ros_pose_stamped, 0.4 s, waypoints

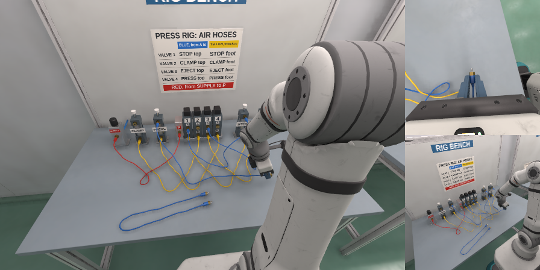R 394 -158 882, -4 -42 -91, -99 10 0, 12. Base. Head -6 40. Camera 8 141 1431, 76 -8 -64, -10 -99 0
pose: {position: {x: 0.3937, y: -0.1575, z: 0.8822}, orientation: {x: 0.655, y: -0.724, z: 0.144, w: 0.159}}
gripper: {position: 0.0119}
base: {forward: 0.0000, left: 0.0000, turn_left: 0.000}
head: {pan: -0.103, tilt: 0.697}

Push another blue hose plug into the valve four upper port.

pose: {position: {x: 0.4450, y: -0.1135, z: 0.9606}, orientation: {x: 0.812, y: -0.543, z: 0.179, w: 0.120}}
gripper: {position: 0.0000}
base: {forward: 0.0002, left: 0.0000, turn_left: 0.000}
head: {pan: -0.102, tilt: 0.698}
